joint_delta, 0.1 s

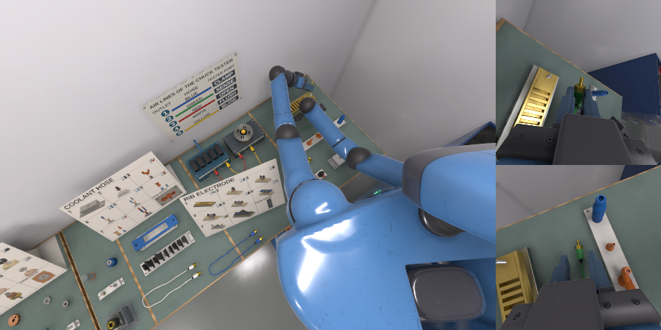R joints -32 41 56 -35 -103 96, 623 -29 66, 20 -54 -82, -94 -34 0, 32. L joints 0 56 36 52 -88 -40, 737 40 165, 7 -78 -62, -66 -50 56, 16. Torso joints 651. Base. Camera 7 364 1157, 33 2 -94, -8 -100 -5

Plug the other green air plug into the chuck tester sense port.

R509506446507538522500 L500500499500500499484 B500500500
